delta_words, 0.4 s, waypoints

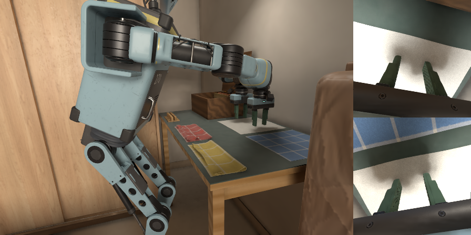R 378 261 849, -1 100 0, -97 -1 -23, 41. L 342 262 1004, -1 100 -1, 97 1 24, 41. Base. Camera 1073, -1 24 97, 100 6 0

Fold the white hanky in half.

R right 2 down 19 near 2 tipaway 0 L down 17 tipaway 0 B500500500
